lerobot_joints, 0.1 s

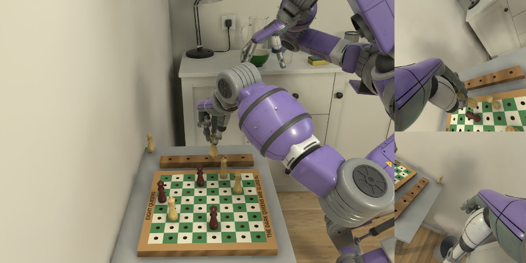R joints 132 49 -48 129 -97 115 -109, 438 -158 248, 0 0 -100, 100 0 0, 96, tips 15 -12 123, 21 106 124, 4 106 125, -13 107 122. L joints 112 51 -51 100 92 -76 -15, 571 154 158, 12 -4 -99, -49 86 -10, 4, tips 15 -37 124, 24 -56 125, 6 -56 126, -10 -43 56. Torso joints 255. Base. Camera 500 913 581, 13 -87 -47, -99 -12 -4
{"right_j1.pos": 131.7, "right_j2.pos": 48.7, "right_j3.pos": -48.4, "right_j4.pos": 129.1, "right_j5.pos": -96.7, "right_j6.pos": 115.2, "right_j7.pos": -108.7, "right_grip.pos": 100, "right_thumb_x.pos": 14.9, "right_thumb_y.pos": -12.0, "right_thumb_z.pos": 123.1, "right_index_x.pos": 21.1, "right_index_y.pos": 105.6, "right_index_z.pos": 124.2, "right_middle_x.pos": 3.9, "right_middle_y.pos": 106.2, "right_middle_z.pos": 125.3, "right_ring_x.pos": -12.6, "right_ring_y.pos": 106.7, "right_ring_z.pos": 121.6, "left_j1.pos": 112.1, "left_j2.pos": 50.5, "left_j3.pos": -50.8, "left_j4.pos": 100.3, "left_j5.pos": 91.5, "left_j6.pos": -76.5, "left_j7.pos": -15.5, "left_grip.pos": 5, "left_thumb_x.pos": 15.3, "left_thumb_y.pos": -36.6, "left_thumb_z.pos": 124.3, "left_index_x.pos": 23.8, "left_index_y.pos": -56.0, "left_index_z.pos": 125.3, "left_middle_x.pos": 6.0, "left_middle_y.pos": -56.2, "left_middle_z.pos": 125.7, "left_ring_x.pos": -10.1, "left_ring_y.pos": -43.2, "left_ring_z.pos": 56.1, "t1.pos": 254.6, "forward.pos": 0.0, "left.pos": 0.0, "turn_left.pos": 0.0}

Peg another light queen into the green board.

{"right_j1.pos": 131.7, "right_j2.pos": 48.6, "right_j3.pos": -48.5, "right_j4.pos": 129.1, "right_j5.pos": -96.7, "right_j6.pos": 115.2, "right_j7.pos": -108.6, "right_grip.pos": 100, "right_thumb_x.pos": 14.9, "right_thumb_y.pos": -11.9, "right_thumb_z.pos": 123.1, "right_index_x.pos": 21.1, "right_index_y.pos": 105.6, "right_index_z.pos": 124.3, "right_middle_x.pos": 3.9, "right_middle_y.pos": 106.2, "right_middle_z.pos": 125.3, "right_ring_x.pos": -12.6, "right_ring_y.pos": 106.7, "right_ring_z.pos": 121.6, "left_j1.pos": 108.6, "left_j2.pos": 59.6, "left_j3.pos": -46.9, "left_j4.pos": 107.4, "left_j5.pos": 96.3, "left_j6.pos": -76.4, "left_j7.pos": -16.5, "left_grip.pos": 1, "left_thumb_x.pos": 16.1, "left_thumb_y.pos": -45.5, "left_thumb_z.pos": 121.2, "left_index_x.pos": 22.7, "left_index_y.pos": -51.3, "left_index_z.pos": 123.7, "left_middle_x.pos": 5.8, "left_middle_y.pos": -51.0, "left_middle_z.pos": 123.4, "left_ring_x.pos": -10.0, "left_ring_y.pos": -42.4, "left_ring_z.pos": 56.6, "t1.pos": 254.7, "forward.pos": -0.2, "left.pos": 0.0, "turn_left.pos": 0.0}
